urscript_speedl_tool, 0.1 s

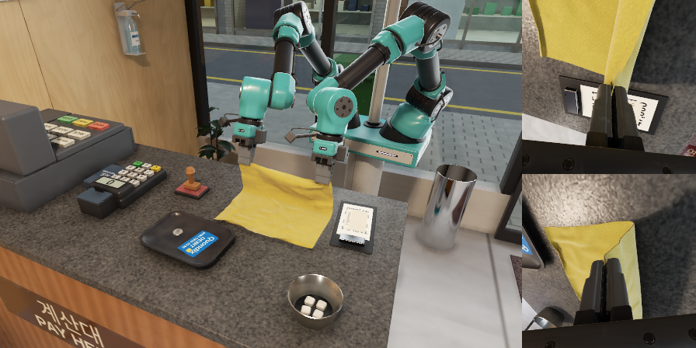R -47 453 869, -15 95 -29, 43 32 85, 2. L 158 453 763, -12 96 -24, 44 26 86, 2. Camera 1423, 0 50 87, 100 1 0

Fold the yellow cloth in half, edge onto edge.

speedl(in_tool([0.000, -0.160, 0.092, 0.41, 0.02, 0.09]), a=5) # right
rq_move(254) # right
speedl(in_tool([-0.006, -0.166, 0.082, 0.35, 0.04, -0.03]), a=5) # left
rq_move(254) # left
